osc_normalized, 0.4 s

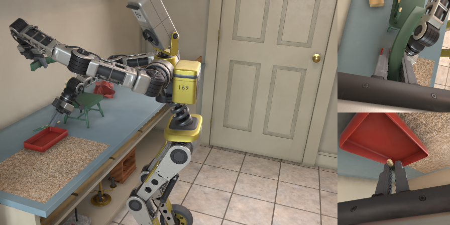R 527 208 85, 39 48 -78, -78 63 0, 8. L 556 185 359, -7 -53 -85, -99 14 0, 18. Base. Camera -262 1565 798, 16 -90 -40, -98 -19 3

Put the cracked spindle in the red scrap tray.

[0.005, 0.011, -0.040, 0.003, 0.003, -0.005, 1.00, 0.000, 0.000, 0.000, 0.000, 0.000, 0.000, 1.00, 0.000, 0.000, 0.000]
